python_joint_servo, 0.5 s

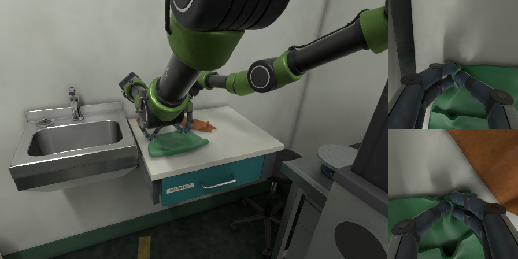R joints -18 49 32 38 -73 98, 693 35 839, -1 -4 -100, 2 -100 4, 0, tips 0 -12 145, 12 5 146, -12 4 146. L joints 3 39 51 37 -92 90, 686 188 840, -3 5 -100, 2 -100 -5, 0, tips 0 11 145, 12 -5 147, -12 -5 148. Torso joints 629. Base. Camera -207 390 1337, 81 -37 -46, -40 -92 4
right.servo_j([-0.307, 0.864, 0.556, 0.657, -1.281, 1.710])
right.gripper.move(0.000)
right.move_thumb(0.000, -0.012, 0.145)
right.move_index(0.012, 0.005, 0.146)
right.move_middle(-0.012, 0.004, 0.146)
left.servo_j([0.045, 0.682, 0.895, 0.651, -1.609, 1.573])
left.gripper.move(0.000)
left.move_thumb(0.000, 0.011, 0.145)
left.move_index(0.012, -0.005, 0.147)
left.move_middle(-0.012, -0.005, 0.148)
torso.move(0.629)
base.move(0.000, 0.000, 0.000)

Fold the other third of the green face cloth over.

right.servo_j([-0.337, 0.518, 1.235, 0.582, -1.366, 1.800])
right.move_thumb(0.000, 0.003, 0.139)
right.move_index(0.012, -0.007, 0.141)
right.move_middle(-0.012, -0.008, 0.141)
left.servo_j([0.060, 0.402, 1.420, 0.676, -1.616, 1.564])
left.move_thumb(0.000, -0.007, 0.137)
left.move_index(0.012, 0.008, 0.141)
left.move_middle(-0.012, 0.011, 0.140)
